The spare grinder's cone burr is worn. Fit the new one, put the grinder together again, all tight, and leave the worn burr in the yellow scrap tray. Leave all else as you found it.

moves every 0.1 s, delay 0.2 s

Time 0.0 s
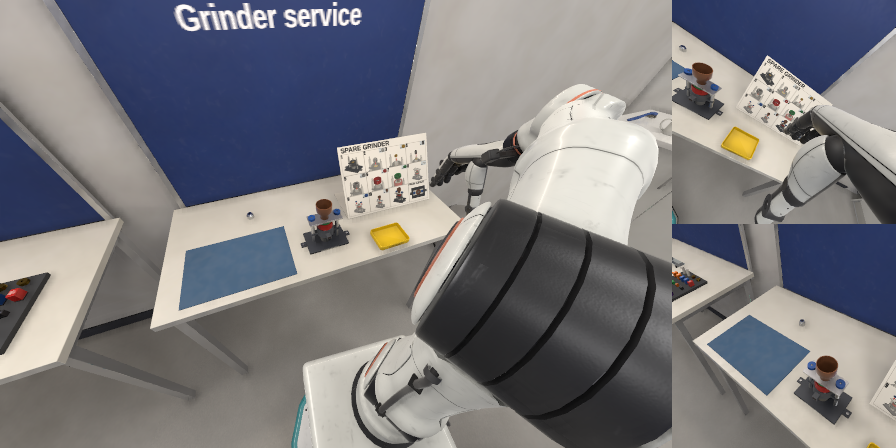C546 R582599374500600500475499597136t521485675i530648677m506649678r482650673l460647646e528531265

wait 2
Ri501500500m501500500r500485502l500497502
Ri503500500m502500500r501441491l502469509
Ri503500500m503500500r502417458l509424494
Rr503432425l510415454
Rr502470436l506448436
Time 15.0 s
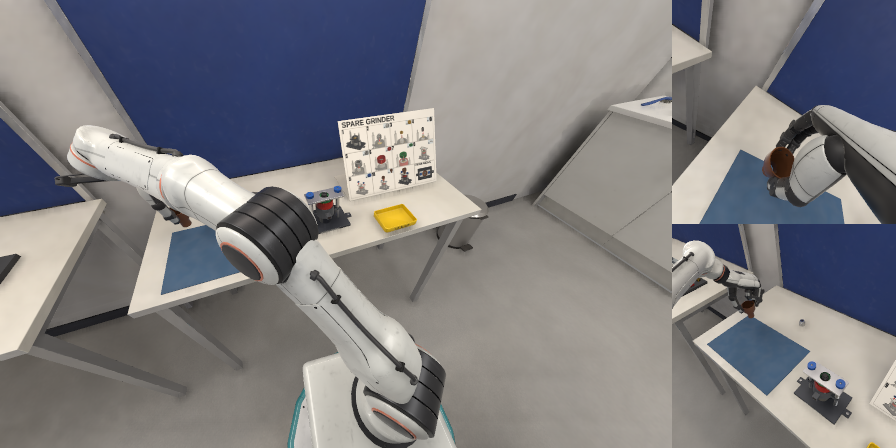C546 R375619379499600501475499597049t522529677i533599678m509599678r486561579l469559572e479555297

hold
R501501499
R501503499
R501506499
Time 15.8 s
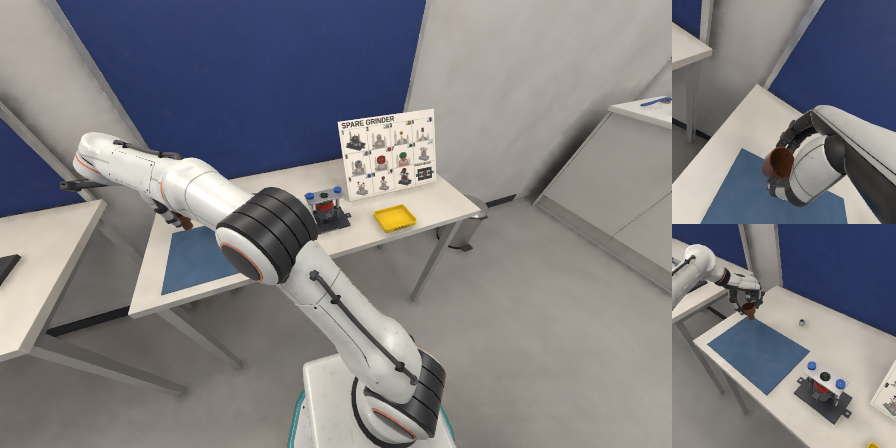C546 R375623379500600500475500597049t522529677i533599678m509599678r486561579l469559572e478555297

R501510500
R501510500
R501510500
R502509500
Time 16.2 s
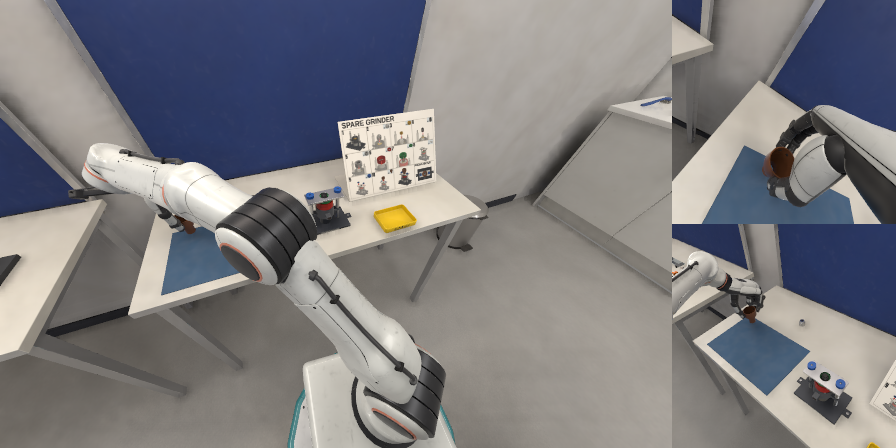C546 R374628380500600500475500597049t522529677i533599678m509599678r486561579l469559572e478555297

R502507500
R502505500
R501503499
hold
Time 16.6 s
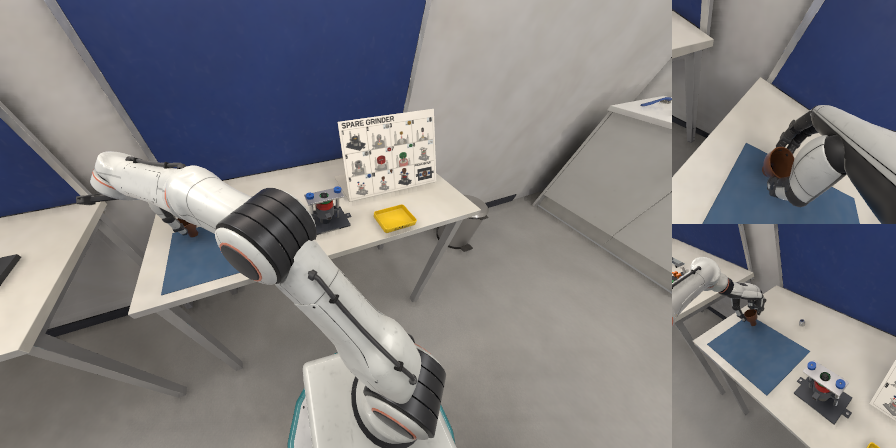C546 R375632380500600500475499597049t522529677i533599678m509599678r486561579l469559572e478555298

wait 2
Rt500510498i500496499m500494498
Rt501500500i500499500m500499500
Rt500499500i500501500m500501500
Rt500499500i500502500m500502500
Rt500499500i500503500m500502500
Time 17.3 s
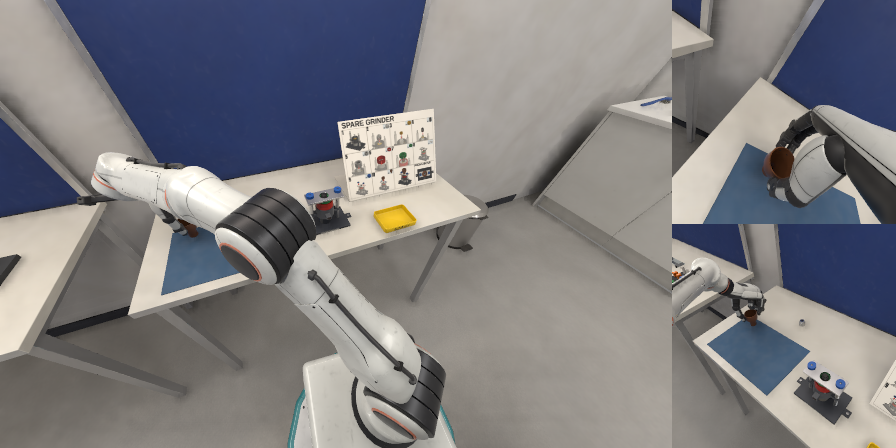C546 R374632380499600501475499597051t522527677i534599678m509600678r486561579l469559572e478556298

Rt500498500i500503500m500502500
Rt500493500i500510500m500510500r500498505l501498504
Rt500490500i500513500m500513500l500498504
Rt500493500r500496506l501497508
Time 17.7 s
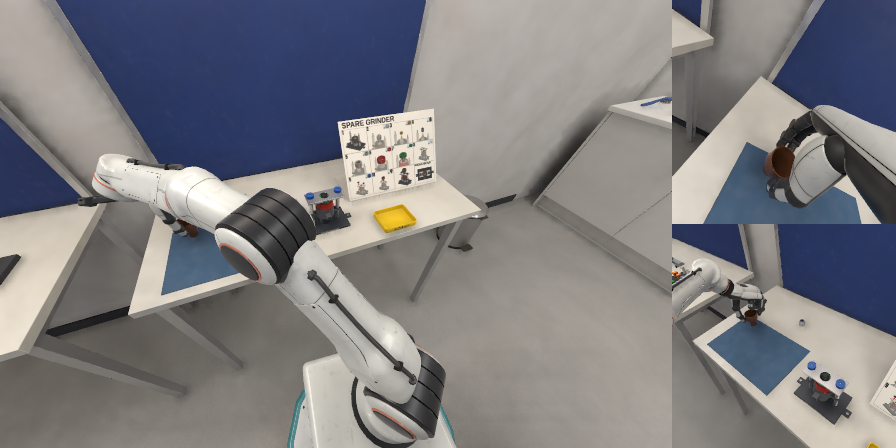C546 R375633380500600500475500597057t522525677i534603678m509603678r486561580l469559572e478556298

Rt500498500r500498507l500499505
Rr500499506l501500504
Rr500501505l501500502
Rr500500503l501500502
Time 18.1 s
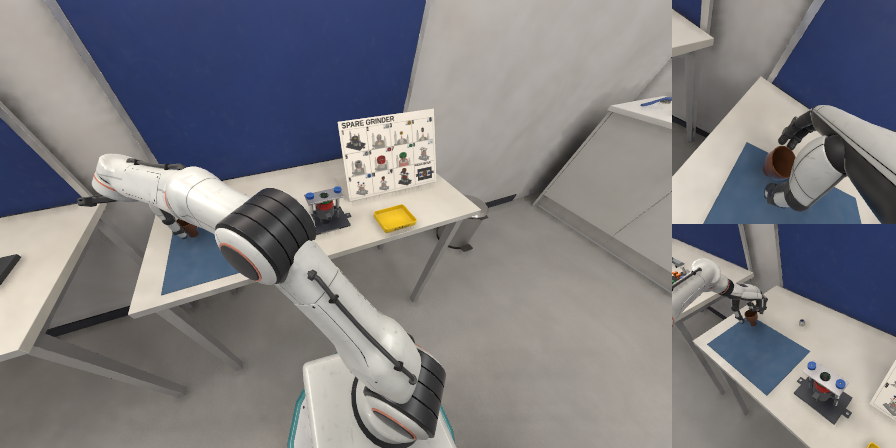C546 R375633380500600500475499597076t521517677i534615678m509615678r486557587l469556580e478556298

Rr500500503l500500502
Rl500500502
hold
Rl501499501
R502495500
R502488500
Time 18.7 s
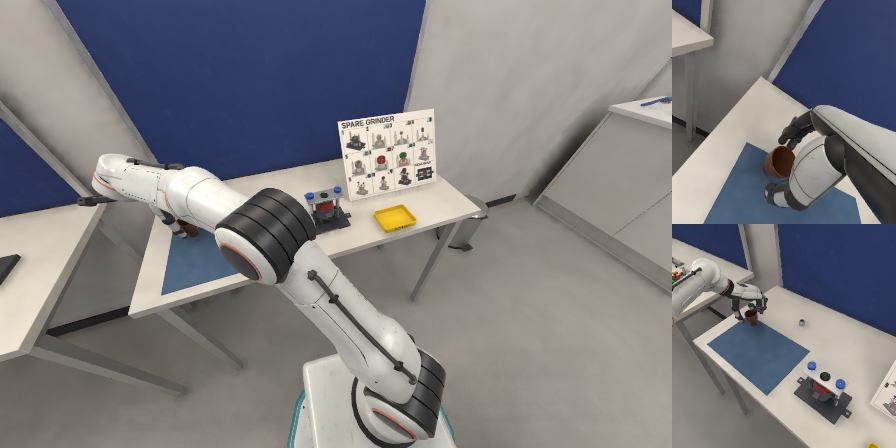C546 R375633380500600500475499597076t521518677i534615678m509615678r486557594l470556584e478556298

R501478499
R501469498
R506463499500502500500t500503500i500499500m500498500
R514462500500506500500t500508499i500496499m500496499r500500498l500500498
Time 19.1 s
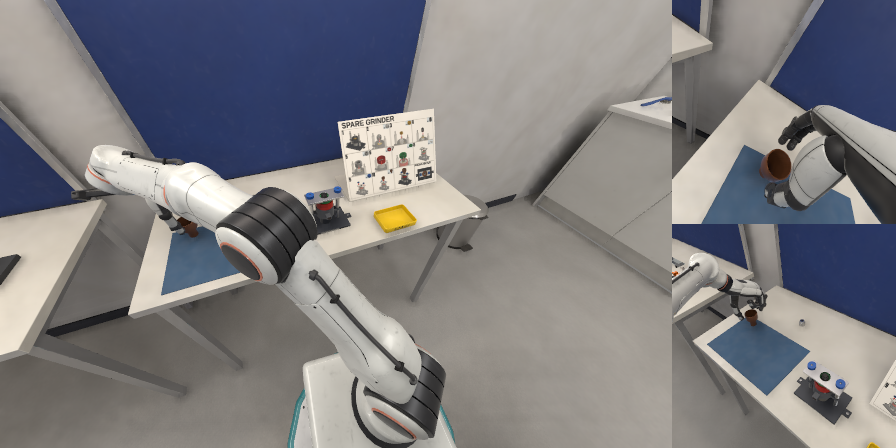C546 R375627380499600500475499597076t521518677i534615678m509615678r486557594l470555584e478555297

R524468501500511500500t500501500i500500499m500499500r499500500l500500501
R532477502500515499500t500505500i500497500m500497500r500500499l500501500
R538484502500517499500t500500501r500500501l500500501
R539486502500518499500t500503500i500498501m500498500
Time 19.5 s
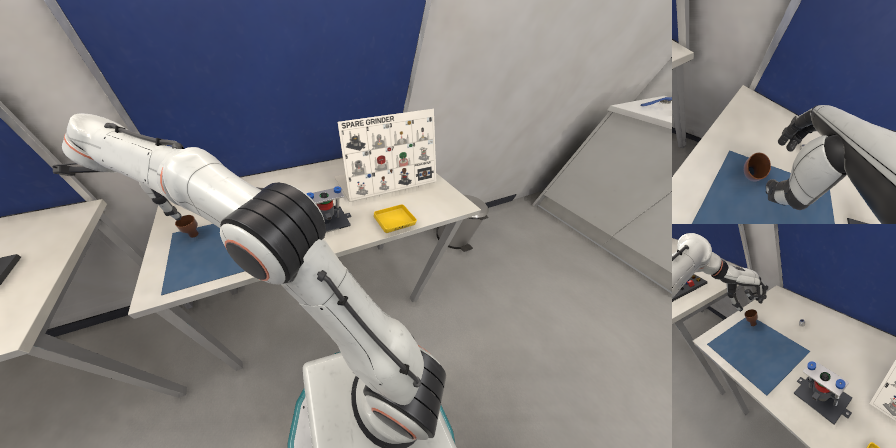C546 R382612380499600501487499599070t522522676i534613677m509613678r486557593l470555584e481552296

R539486501499518499500t500508499i499496500m500496499r500501497l500500498
R538488501499517499500t500502500i500496500m500497500r500500501l500500501
R539488502500517499500t500503500m500497500r500500501l501500500
R540487502500518498500t500499501i500498500l501500501
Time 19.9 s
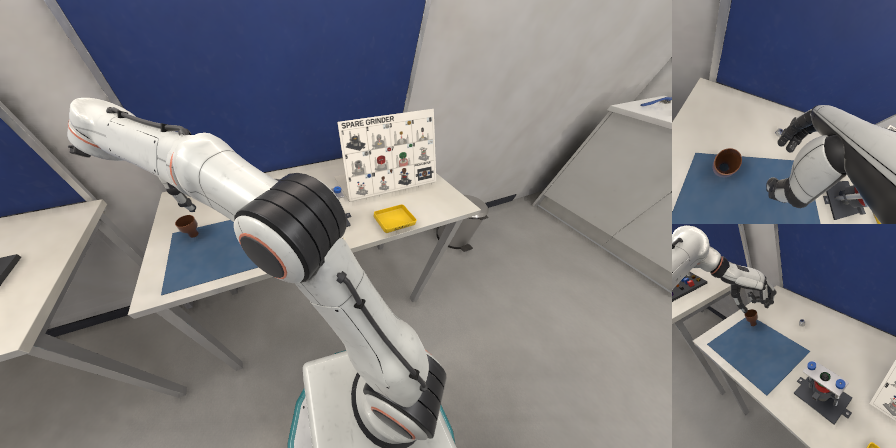C546 R398606381498600501513499599059t522528676i533609678m509609677r486557592l470556583e487547294

R541487501499519498500t500499500
R540487501499518498500t500504499i500497499m500497499r500500499l500500499
R539489503500518498500t500502500i500498500m500498500r500500501l500500501
R538491504500518498500t500503500i500496500m500496500r500500501
